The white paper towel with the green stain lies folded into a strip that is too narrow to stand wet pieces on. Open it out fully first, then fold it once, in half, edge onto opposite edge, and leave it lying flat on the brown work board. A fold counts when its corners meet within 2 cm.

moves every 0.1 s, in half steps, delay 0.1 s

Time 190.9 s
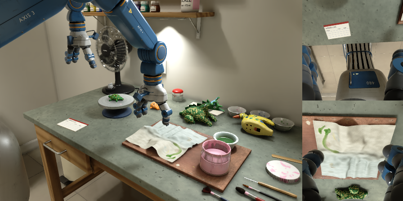C522 R501587429500600500424500565087t500444617i515553618m485554618e460484384 L431549476500600500578500437115t500572616i515429617m485429617e369464440

R501580496
R501578496
R500568498
R500560498
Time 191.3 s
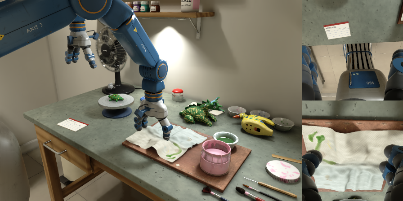C522 R501603429499600500424499565090t500443616i515555618m485555618e464494387 L431549476500600500578500437115t500572616i515429617m485429617e369464440

R500548498
R500536498
R500524498
R500514500
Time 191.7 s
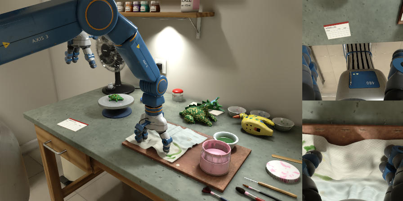C522 R501614428499600500424499565090t500443616i515555618m485555618e466502389 L431549476500600500578500437115t500572616i515429617m485429617e369464440

R500508500
hold
hold
Rm499500499
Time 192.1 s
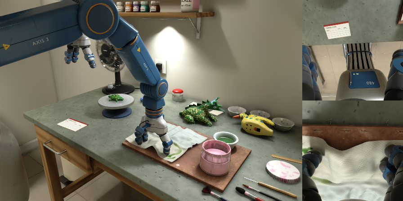C522 R502615428499600501424499565090t500443616i516556618m485555618e467504389 L431549476500600500578500437115t500572616i515429617m485429617e369464440

R500506498t500498500i499502499m499502499
Rt500497500i499503499m499503499
R501506496t500495500i499505499m500504500
R503506493t500495500i498506500
R503506493t500494500i498506500m500503500
R503506495t500494500i498507500m500503500
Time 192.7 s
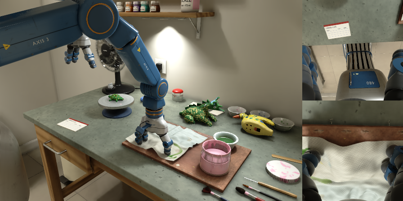C522 R502615428500600501424499565095t500440616i516558617m485559617e467504389 L430549476500600500578500437115t500572616i515429617m485429617e369464440

Rt500495500
hold
hold
Ri500502500
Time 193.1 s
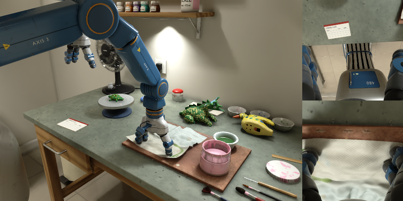C522 R502615428500600501424500565103t500437616i514563617m485561617e467504389 L430549476500600500578500437115t500572616i515429617m485429617e369464440

Rt500499500i501499501m500498501
Rt500501500i501498501
hold
R499506496
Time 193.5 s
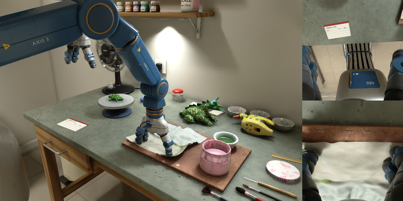C522 R503615428500600501424500565102t500437616i515563618m485561618e467504389 L430549476500600500578500437115t500572616i515429617m485429617e369464440

hold
hold
hold
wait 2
R499498496
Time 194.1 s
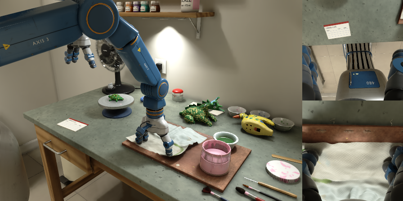C522 R503615428500600501424500565102t500437616i515563618m485561618e467504389 L430549476500600500578500437115t500572616i515429617m485429617e369464440

R499488496t500499500m500499500
R500470498i501500500m500502500
R498456502500502502500t500502499i500499499m500499499
R498462511500516500500t500508499i500493499m500493499
